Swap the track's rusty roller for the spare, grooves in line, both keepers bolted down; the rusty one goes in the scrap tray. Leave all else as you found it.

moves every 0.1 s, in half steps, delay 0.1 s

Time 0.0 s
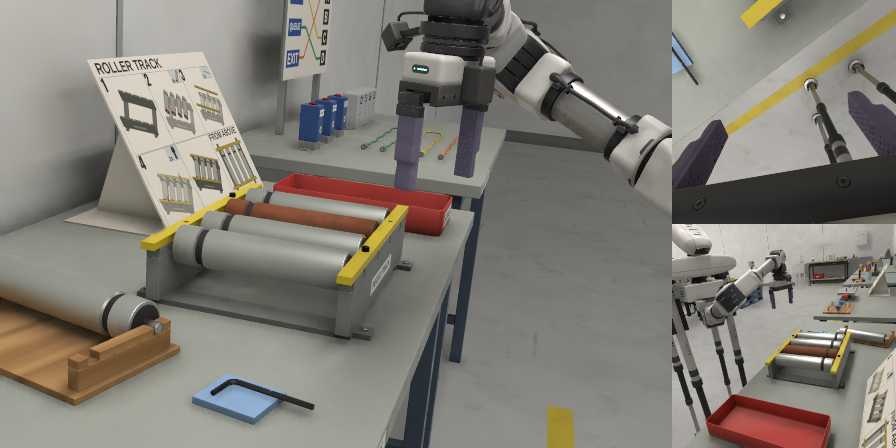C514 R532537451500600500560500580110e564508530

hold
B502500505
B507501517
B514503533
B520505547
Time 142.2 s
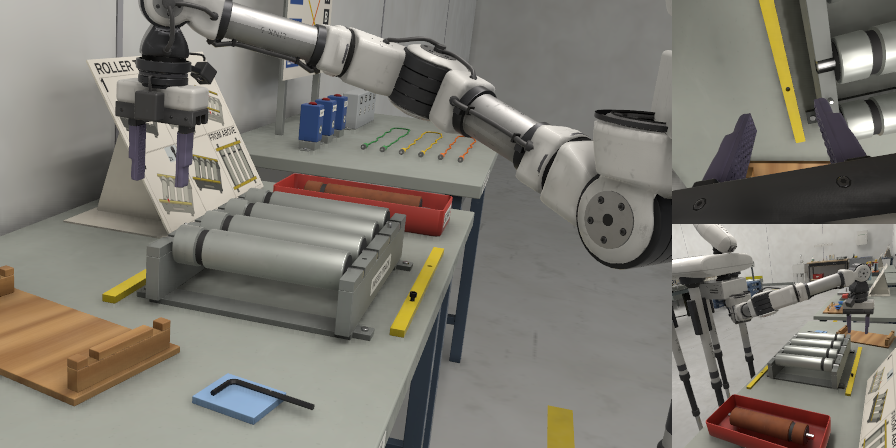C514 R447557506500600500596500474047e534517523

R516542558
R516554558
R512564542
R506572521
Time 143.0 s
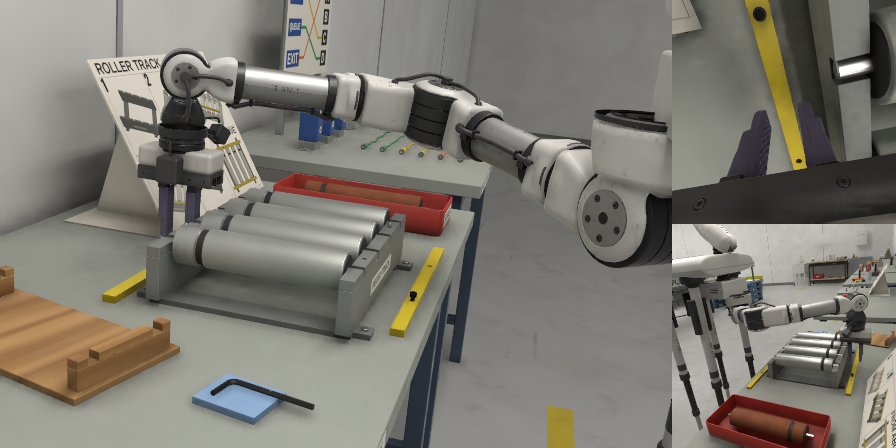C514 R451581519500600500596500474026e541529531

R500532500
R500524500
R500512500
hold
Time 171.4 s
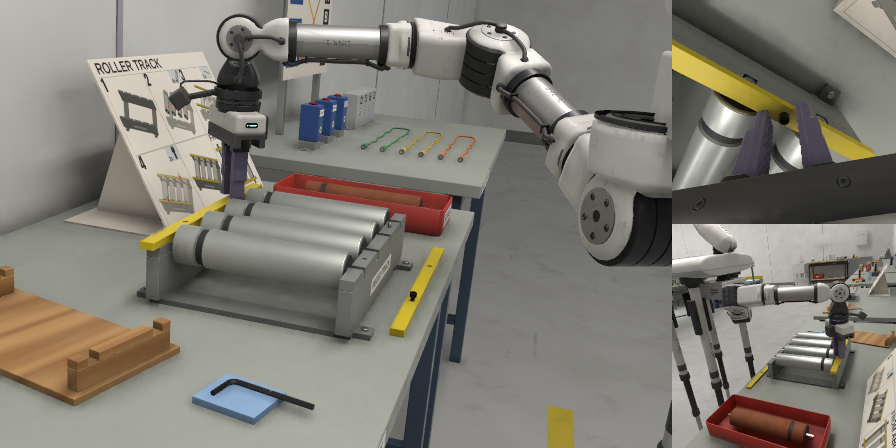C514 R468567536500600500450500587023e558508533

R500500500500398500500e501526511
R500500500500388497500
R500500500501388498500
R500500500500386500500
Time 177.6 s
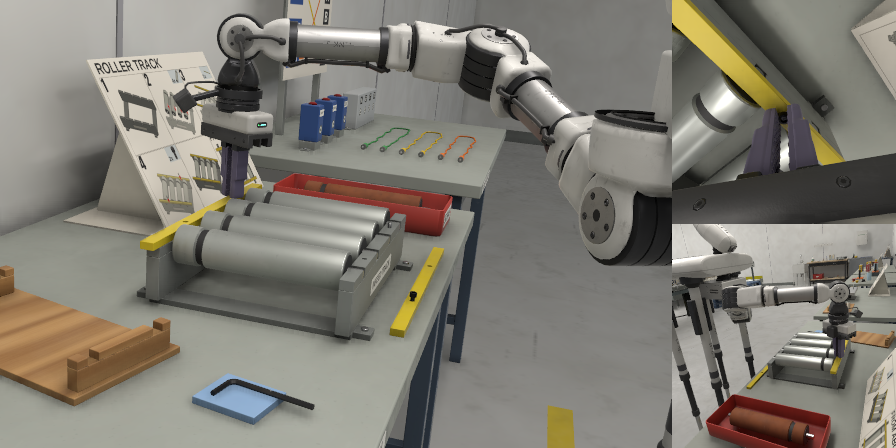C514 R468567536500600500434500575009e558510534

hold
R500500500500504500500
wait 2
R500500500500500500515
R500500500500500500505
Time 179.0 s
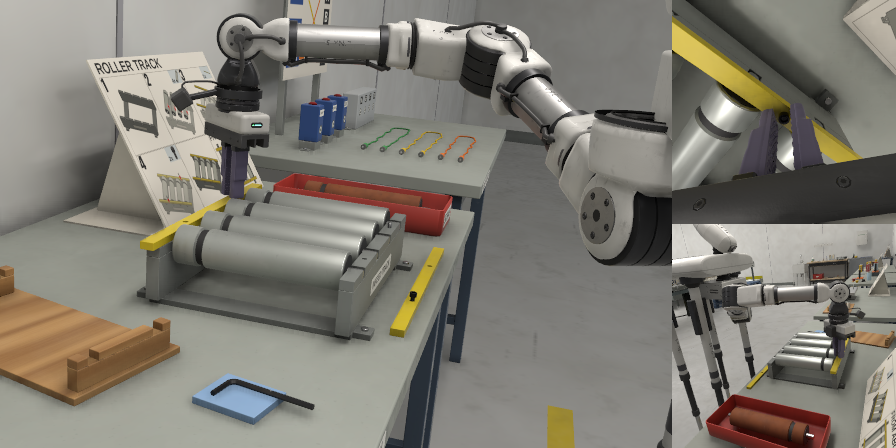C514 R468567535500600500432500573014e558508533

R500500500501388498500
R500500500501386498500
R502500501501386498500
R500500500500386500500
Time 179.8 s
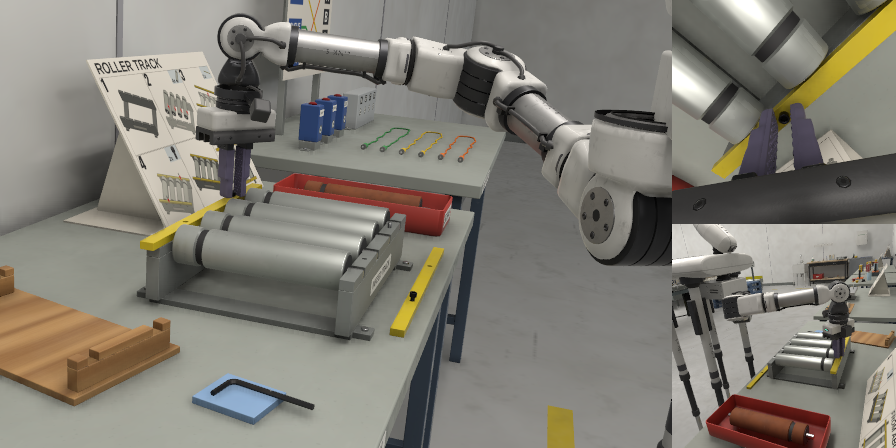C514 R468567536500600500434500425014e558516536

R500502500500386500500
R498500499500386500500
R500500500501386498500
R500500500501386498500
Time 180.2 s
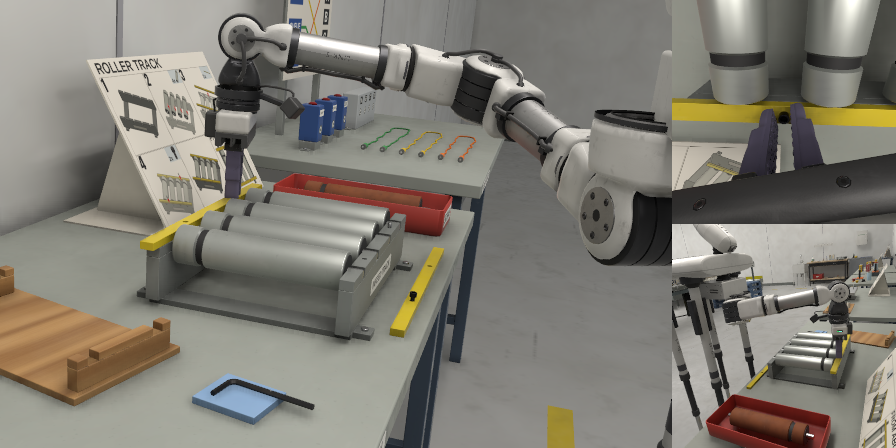C514 R468567536500600500511500401014e558519537

R500500500500386497500
R500500500500388497500
R498500499500388500500
R498500499500386500500
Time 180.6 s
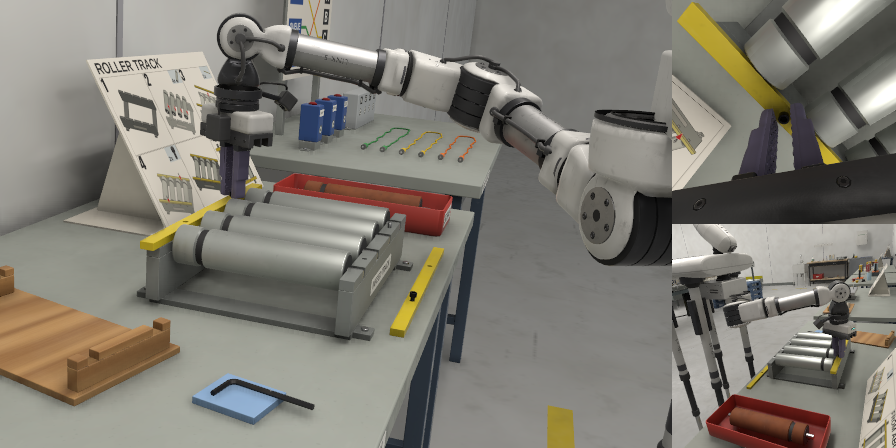C514 R468567536500600500581500442014e557522537

R500500500501386498500
R500500500501386498500
R500500500500386497500
R500500500500388497500
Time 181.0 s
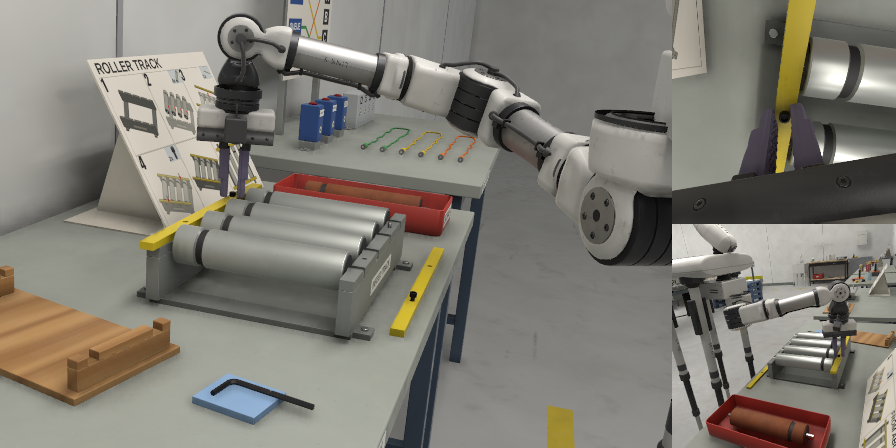C514 R468567536500600500598500522014e557524538

R500500500500388500500
R500500500500386500500
R502500501501394498500
R500500500501434498500e497510500
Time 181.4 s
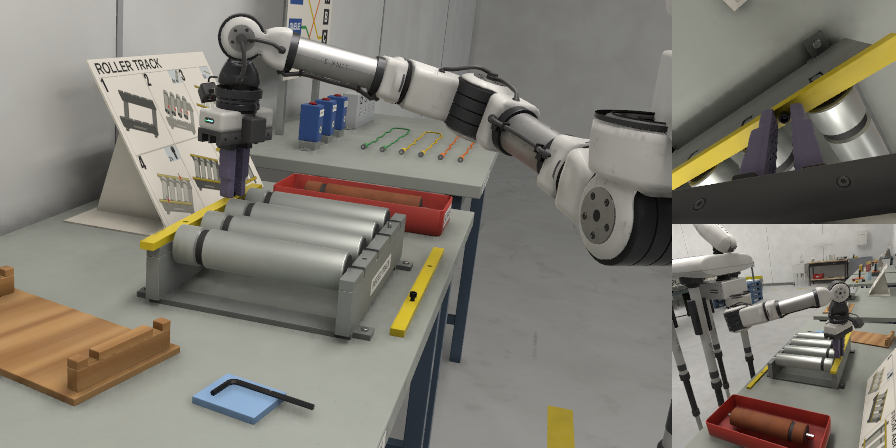C514 R468567536500600500550500587014e557526538

R500500500500476500500
R500500500500496500500
hold
R500500500500500500486
hold
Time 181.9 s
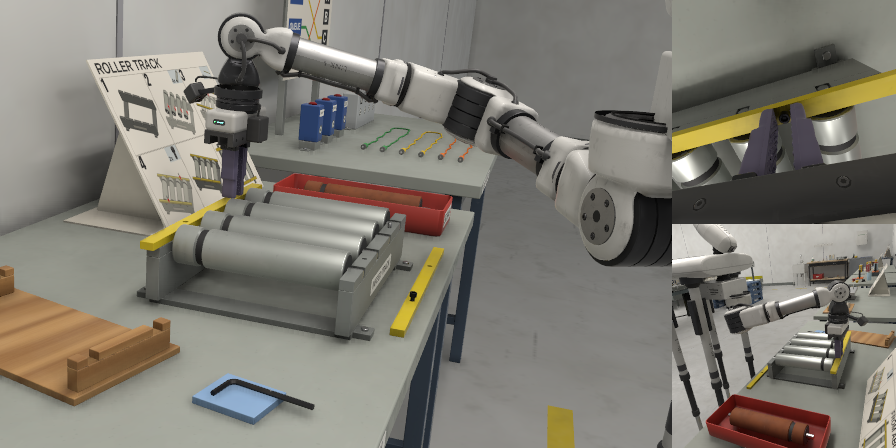C514 R468567536500600500532500595014e556527538

hold
hold
hold
hold
R500500500500508500500
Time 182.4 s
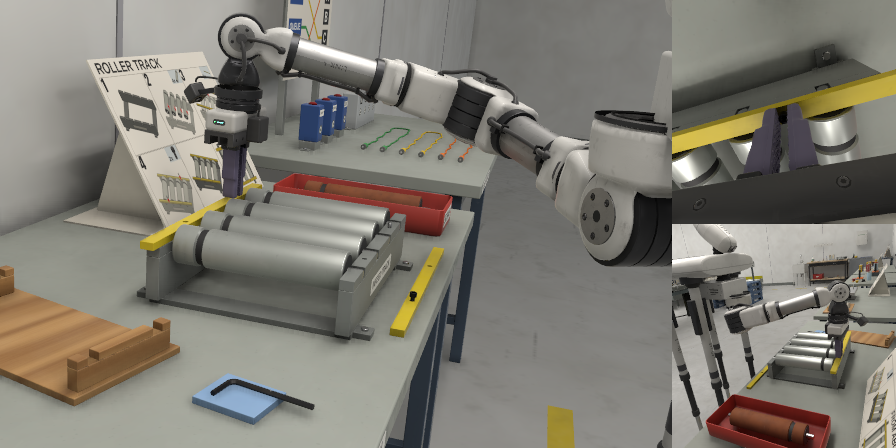C514 R468567536500600500532500595009e556527538

R500500500500546500500
R500500500500588500500
R498500499499610502500
R498500499499614502500
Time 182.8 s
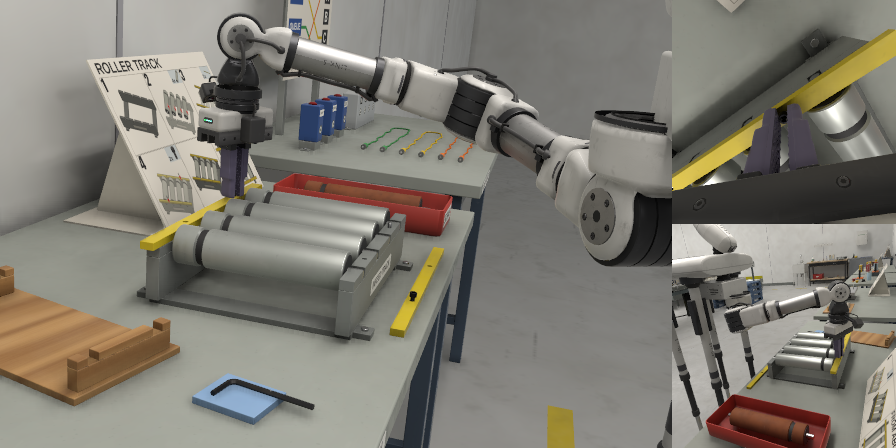C514 R468567536500600500576500565009e556526538

R500500500499612502500
R500500500500612503500
R500500500502614501500
R500500500499614502500
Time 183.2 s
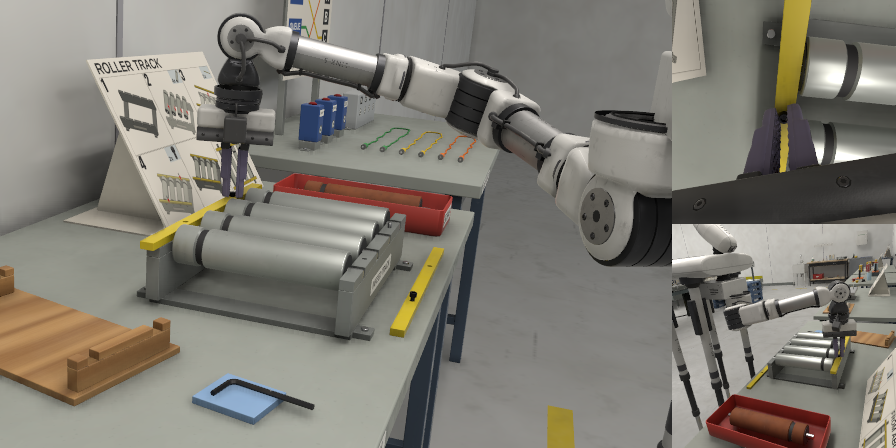C514 R468567536500600500600500498009e557525538

R500500500499614502500
R500500500499614502500
R500500500502612501500
R500500500502612501500
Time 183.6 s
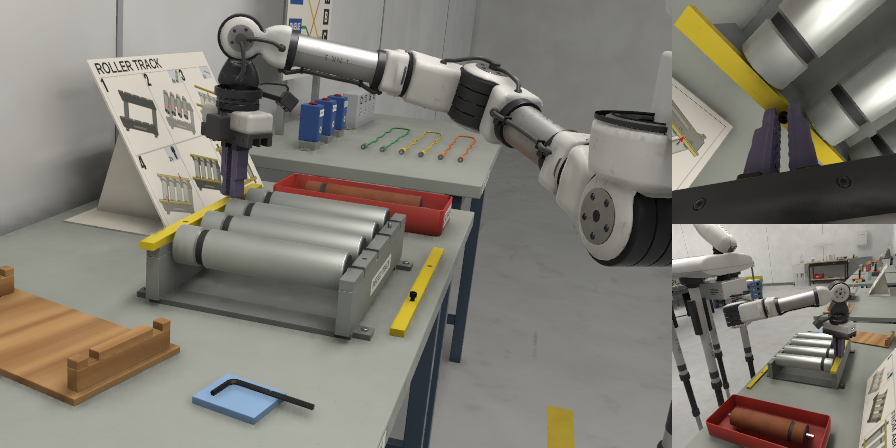C514 R468567536500600500565500424009e557522537

R500500500500614500500e501494498
R500500500499614502500
R500500500499614502500
R500500500502614501500
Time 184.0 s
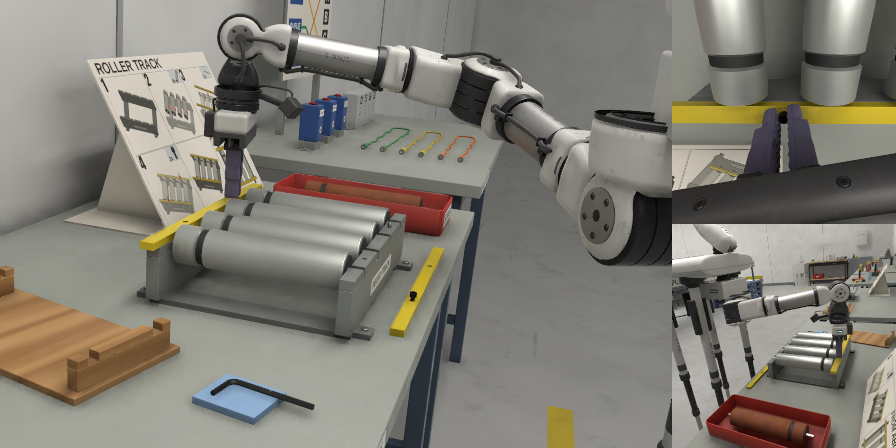C514 R468567536500600500487500401009e557520537

R500500500500612500500
R500500500499612502500
R500500500499614502500
R500500500502614501500
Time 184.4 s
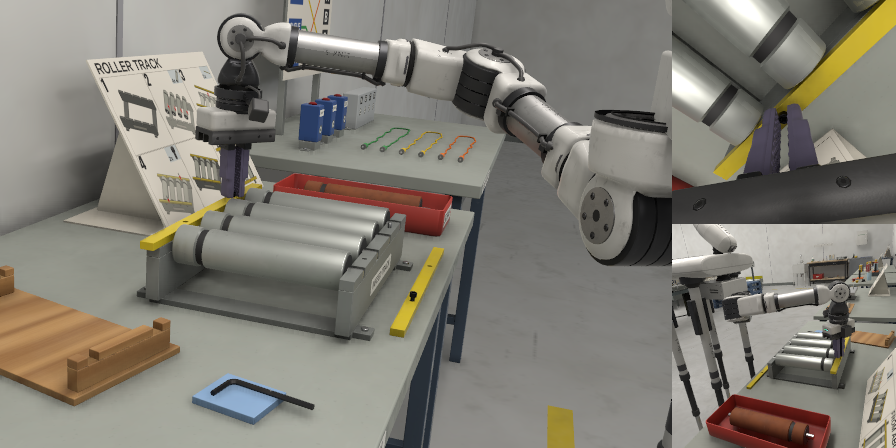C514 R468567536500600500418500443009e558517536

R500500500500614500500
R500500500499614502500
R500500500499612502500
R500500500500612500500
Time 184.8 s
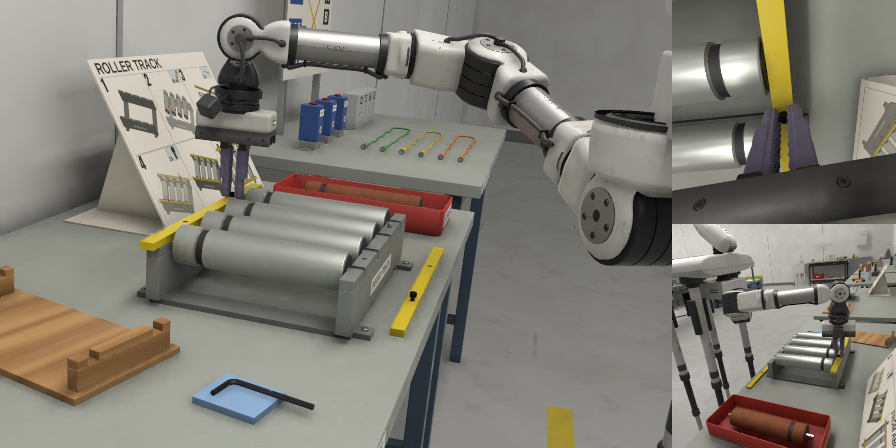C514 R468567536500600500403500523009e558513535

R500500500500614500500
R500500500502606501500
R500500500502566501500
R500500500500524500500
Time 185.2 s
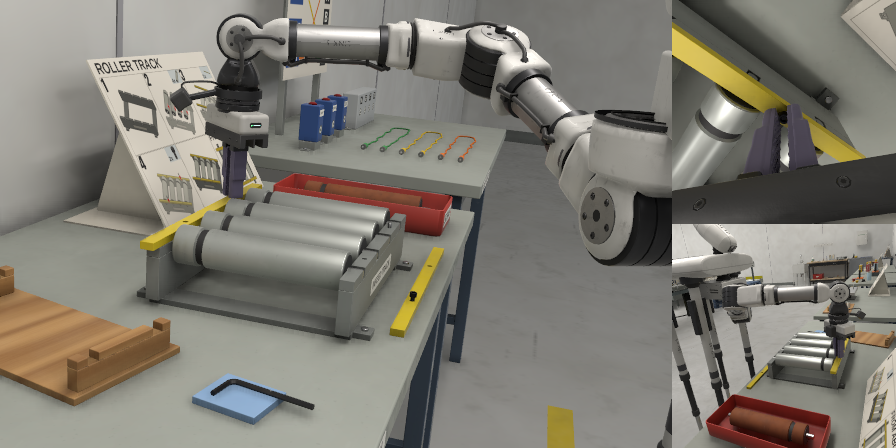C514 R468567536500600501446500584009e558508533

hold
hold
R500500500500500500515
R500500500500500500505
hold
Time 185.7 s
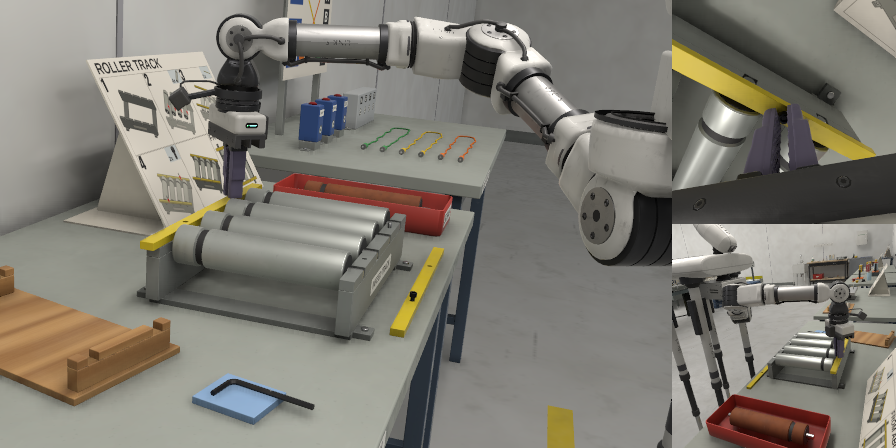C514 R468567536500600500450500587009e558508533

hold
hold
hold
R500500500500476500500
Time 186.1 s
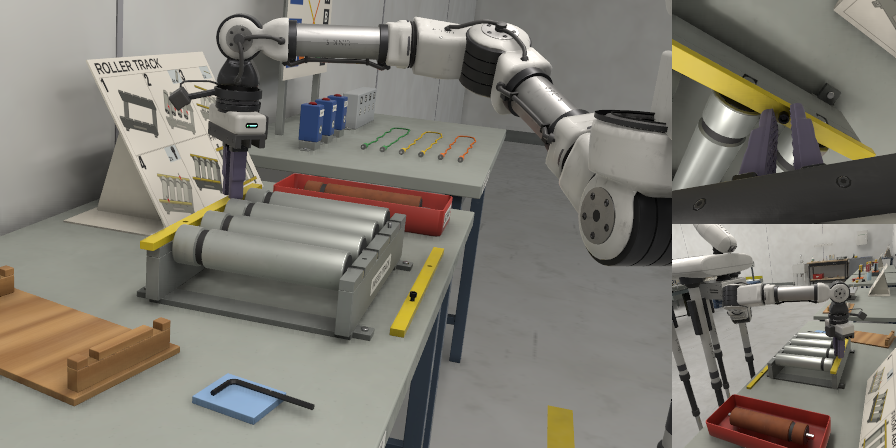C514 R468567536500600500450500587014e558508533

R500500500500432500500
R500500500500398500500e501526511
R500500500501388498500
R500500500501386498500
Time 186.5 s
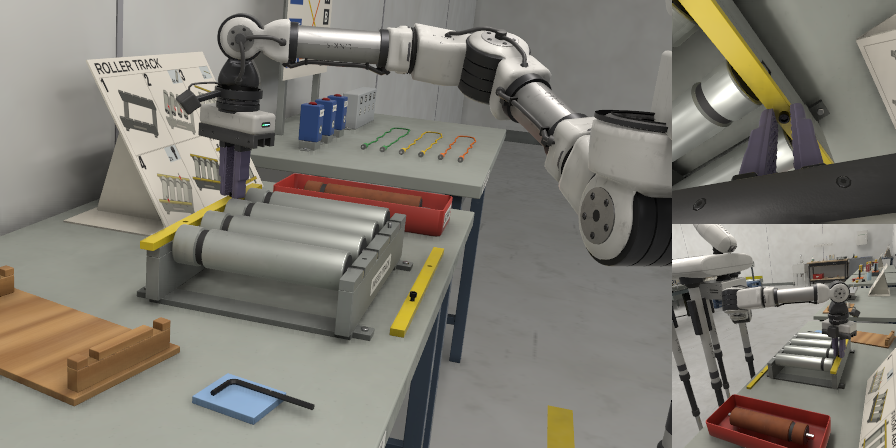C514 R468567536500600500413500549014e558511534

R500500500501386498500
R500500500501386498500
R500500500500388497500
R500500500500388497500
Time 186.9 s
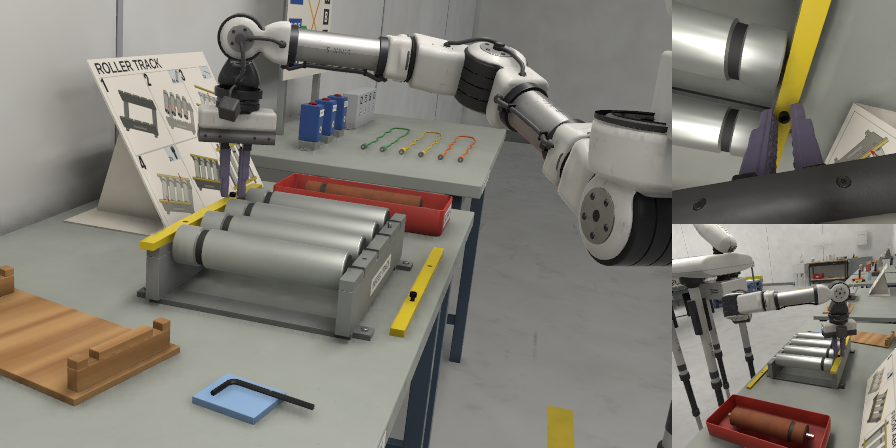C514 R468567536500600501405500468014e558515536

R500500500500386500500
R500500500500386500500
R500500500501386498500
R498500499501386498500
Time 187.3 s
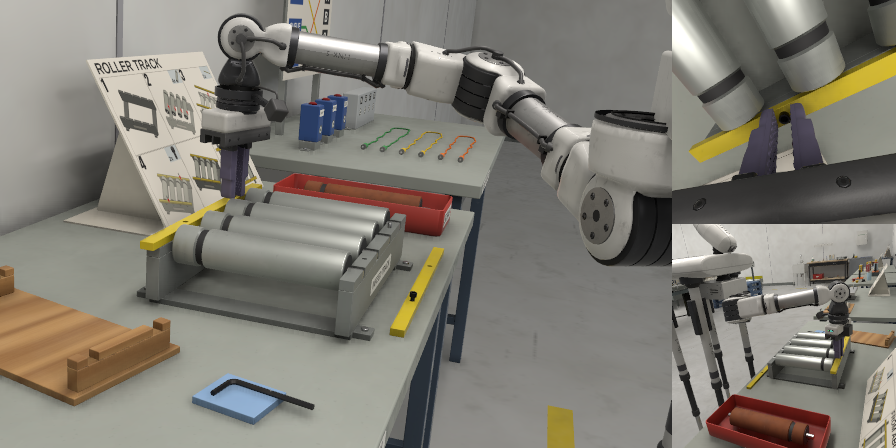C514 R468567536500600500460500408014e558518537

R500500500500388500500
R500500500498388499500
R500500500501386498500
R500500500501386498500
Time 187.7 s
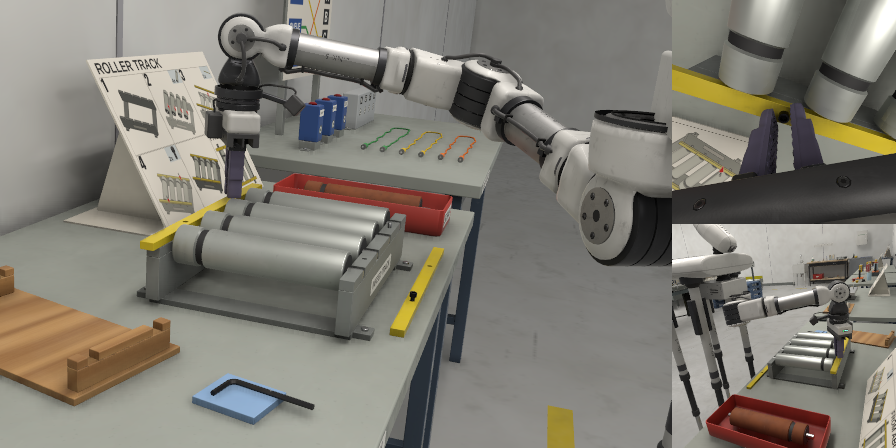C514 R468567536500600500541500409014e558521537

R500500500501386498500
R500500500500386497500
R500500500500386497500
R500500500500388500500
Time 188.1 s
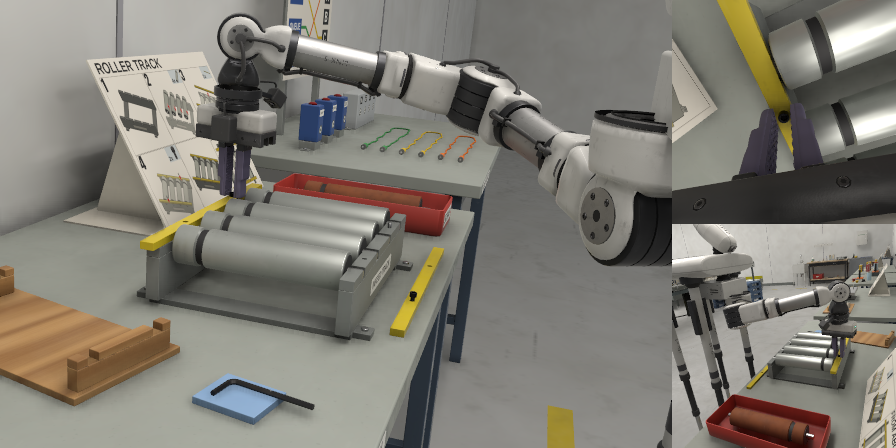C514 R468567536500600500595500470014e557523537

R500500500500388500500
R500500500501386498500
R498500499501386498500
R500500500500386497500
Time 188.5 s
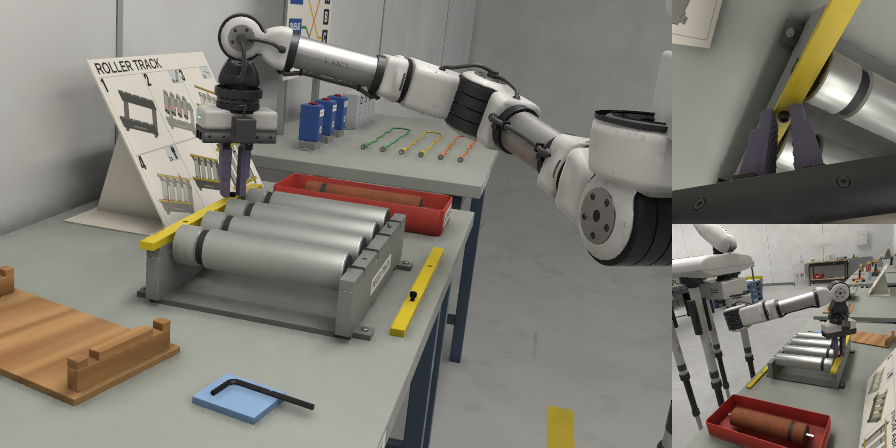C514 R468567536500600501586500551014e557525538

R500500500500388497500
R500500500500412500500
R500500500500456500500
hold
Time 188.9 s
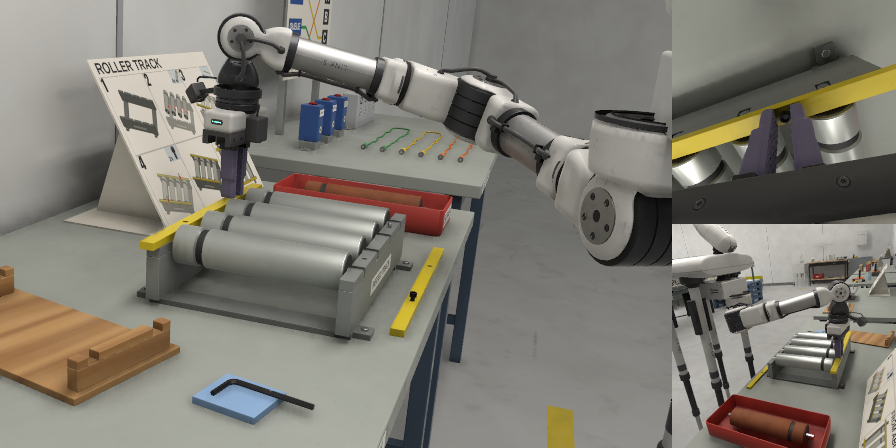C514 R468567536500600500533500594014e556527538

hold
R500500500500500500486
hold
hold
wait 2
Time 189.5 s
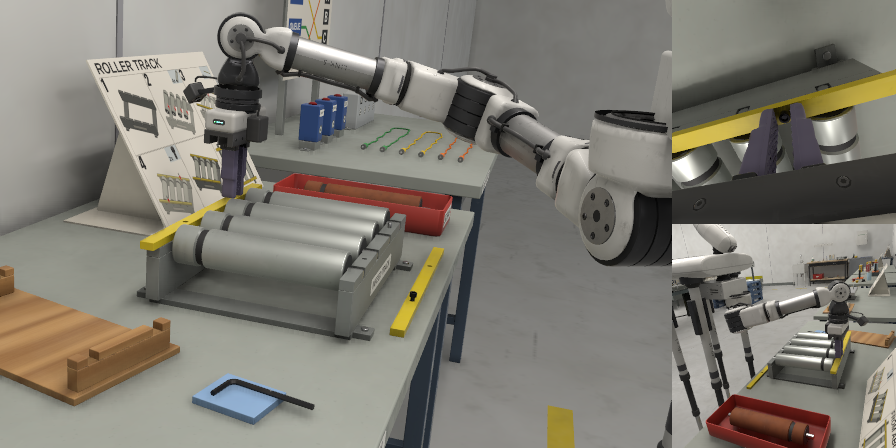C514 R468567536500600500532500595011e556527538

hold
R500500500500508500500
R500500500500546500500
R500500500499588502500e502502501
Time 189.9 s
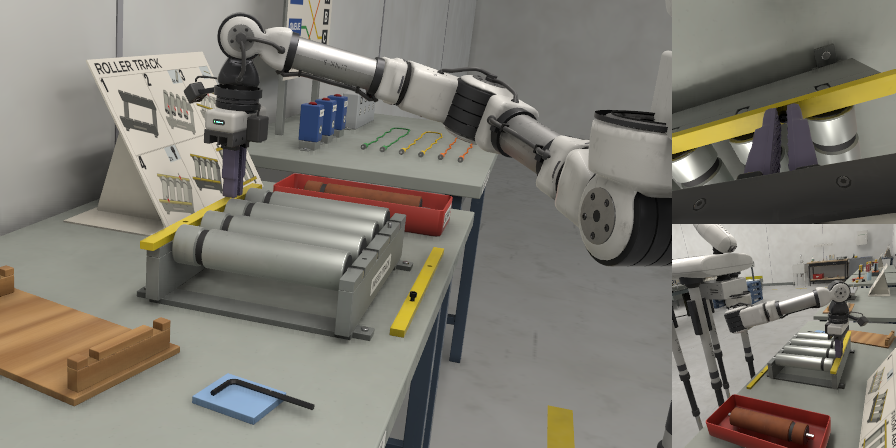C514 R468567536500600500534500594008e556527538

R498500499499608502500
R498500499499612502500
R500500500502612501500
R500500500500612503500
